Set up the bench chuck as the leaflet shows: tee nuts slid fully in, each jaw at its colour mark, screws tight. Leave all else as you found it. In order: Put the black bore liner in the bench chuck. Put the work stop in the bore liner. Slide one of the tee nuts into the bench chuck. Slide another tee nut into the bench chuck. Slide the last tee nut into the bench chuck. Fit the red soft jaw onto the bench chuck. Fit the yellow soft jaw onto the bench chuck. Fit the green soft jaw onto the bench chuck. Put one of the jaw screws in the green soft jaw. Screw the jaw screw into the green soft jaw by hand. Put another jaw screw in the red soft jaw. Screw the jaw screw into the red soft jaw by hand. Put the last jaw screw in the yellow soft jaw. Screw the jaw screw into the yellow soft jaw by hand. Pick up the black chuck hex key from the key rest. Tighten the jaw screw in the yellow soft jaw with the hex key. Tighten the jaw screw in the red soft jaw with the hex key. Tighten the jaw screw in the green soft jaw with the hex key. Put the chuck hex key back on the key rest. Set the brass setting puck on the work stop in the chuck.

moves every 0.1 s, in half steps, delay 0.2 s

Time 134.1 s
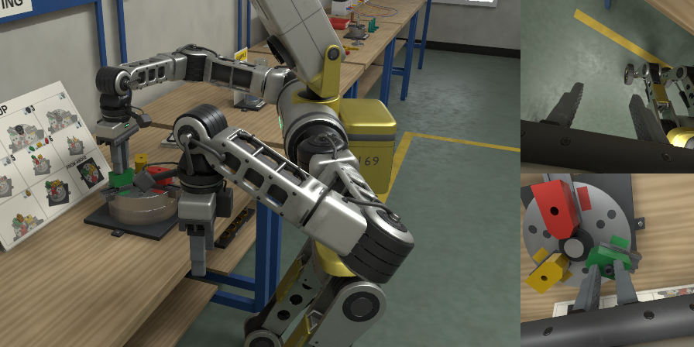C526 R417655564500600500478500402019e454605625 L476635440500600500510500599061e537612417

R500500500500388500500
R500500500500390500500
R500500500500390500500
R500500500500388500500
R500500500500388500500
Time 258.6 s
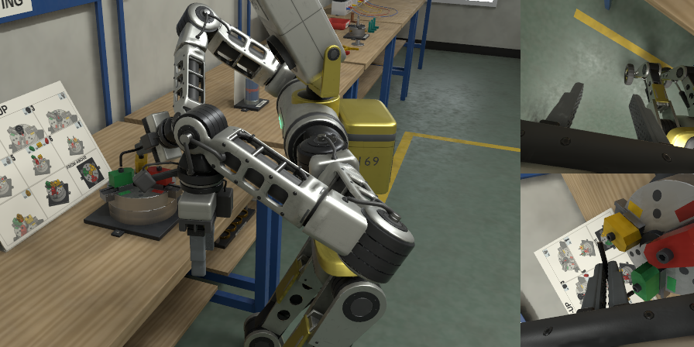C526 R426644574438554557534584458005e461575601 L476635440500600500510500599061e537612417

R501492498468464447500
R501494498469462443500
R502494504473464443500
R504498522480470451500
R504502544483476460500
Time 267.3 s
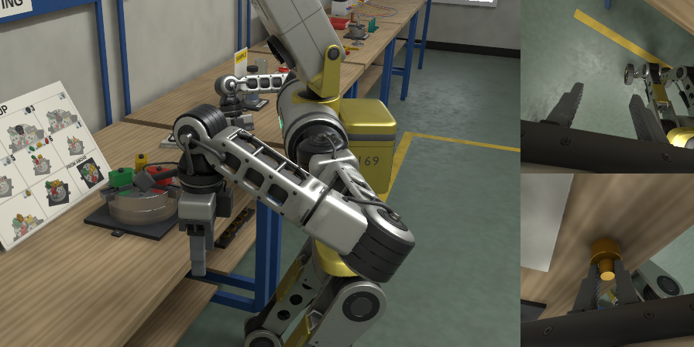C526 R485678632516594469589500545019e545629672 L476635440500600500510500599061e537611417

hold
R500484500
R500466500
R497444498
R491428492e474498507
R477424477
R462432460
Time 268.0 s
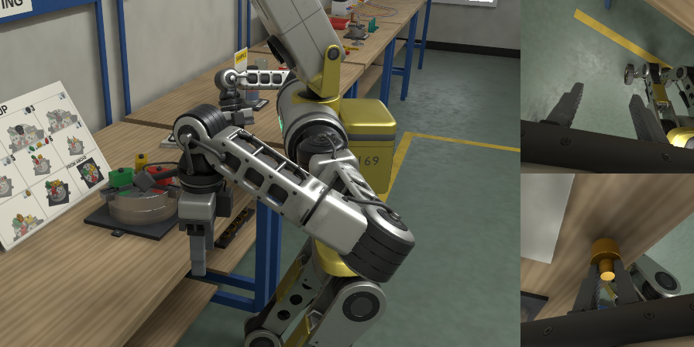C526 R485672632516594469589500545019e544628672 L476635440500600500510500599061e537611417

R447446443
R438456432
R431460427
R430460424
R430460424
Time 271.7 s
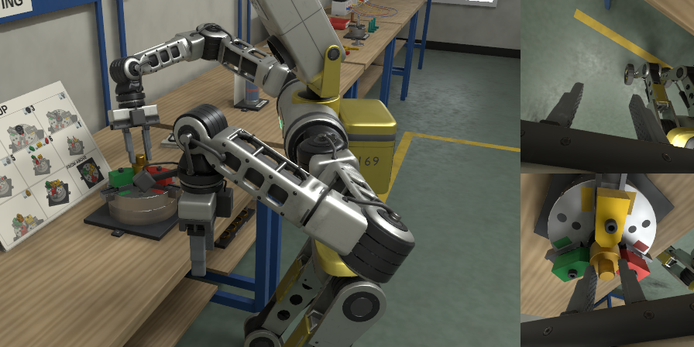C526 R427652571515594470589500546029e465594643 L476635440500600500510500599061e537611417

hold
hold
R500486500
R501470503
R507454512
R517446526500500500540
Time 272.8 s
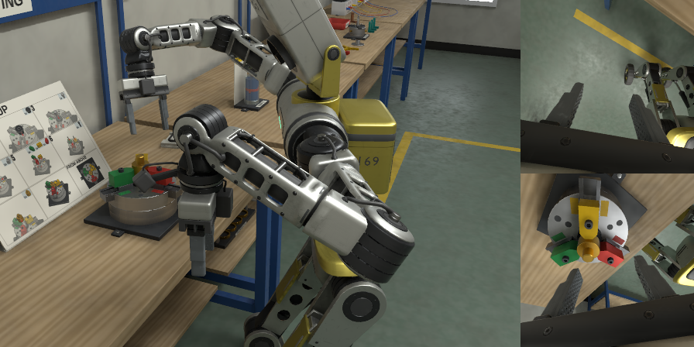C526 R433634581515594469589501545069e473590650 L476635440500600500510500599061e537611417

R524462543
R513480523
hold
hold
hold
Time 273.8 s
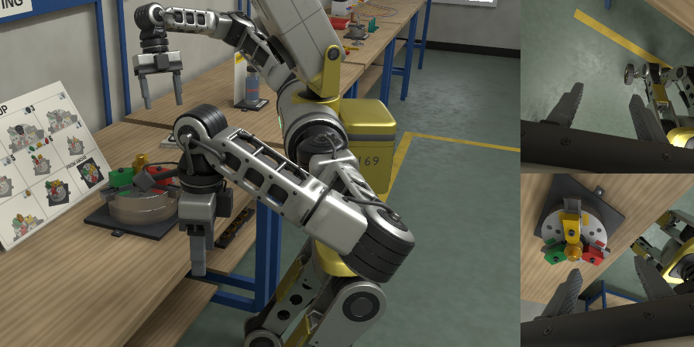C526 R440624592515594470589500546069e482588658 L476635440500600500510500599061e537611417

hold
hold
hold
hold
hold
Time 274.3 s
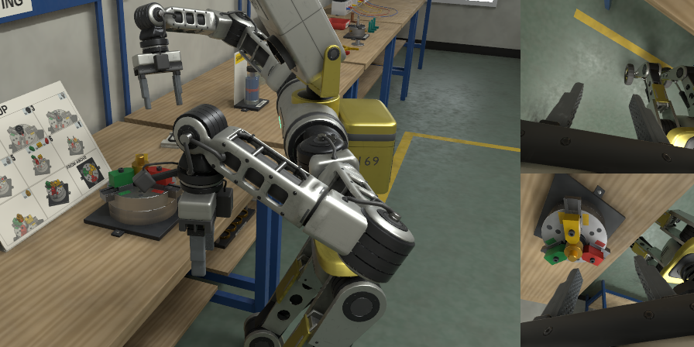C526 R440624592515594470589500546069e482588658 L476635440500600500510500599061e537611417

done
